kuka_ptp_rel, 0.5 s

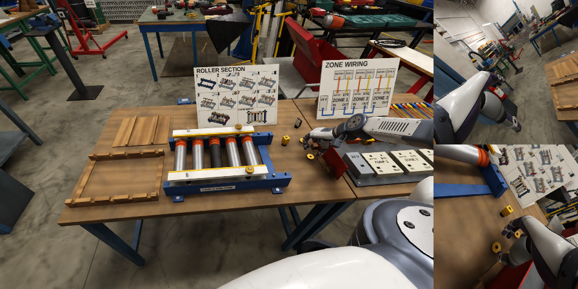R joints 76 92 -112 77 132 -26 -55, 411 -651 55, -3 -6 -100, 99 16 -4, 40, tips 15 20 124, 24 74 125, 6 74 125, -10 41 66, -21 39 60. L joints 106 97 -66 129 80 -70 35, 441 395 485, 42 0 -91, -91 0 -42, 96, tips 15 12 123, 21 -106 124, 4 -106 125, -13 -107 122, -28 -104 102. Torso joints 792. Base. Camera 122 -37 654, 61 -31 -72, -45 -89 0

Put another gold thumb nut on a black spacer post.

R: PTP_REL {A1 -1.12, A2 -1.62, A3 -1.33, A4 -1.99, A5 4.06, A6 1.38, A7 -2.98}
R: GRIP(39.8)
L: PTP_REL {A1 0.00, A2 -0.10, A3 0.02, A4 0.01, A5 -0.06, A6 -0.07, A7 0.09}
